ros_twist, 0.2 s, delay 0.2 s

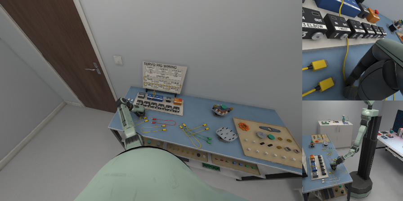R 635 22 20, -14 -8 -99, 22 -98 4, 0, tips 20 42 148, 22 68 151, 8 53 86, -14 48 76. Base. Head -8 50. Camera 106 -10 854, 64 -9 -76, -13 -99 0

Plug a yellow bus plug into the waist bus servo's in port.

twist: {linear: {x: 0.005, y: 0.011, z: -0.007}, angular: {x: -0.48, y: 0.81, z: 0.93}}
gripper: {position: 0.000}
thumb: {thumb_x: 0.000, thumb_y: 0.000, thumb_z: 0.000}
index: {index_x: -0.001, index_y: -0.006, index_z: -0.002}
middle: {middle_x: 0.000, middle_y: 0.001, middle_z: -0.008}
ring: {ring_x: 0.000, ring_y: 0.005, ring_z: -0.008}
cmd_vel: {linear: {x: 0.000, y: 0.000}, angular: {z: 0.00}}
head: {pan: 0.00, tilt: 0.00}
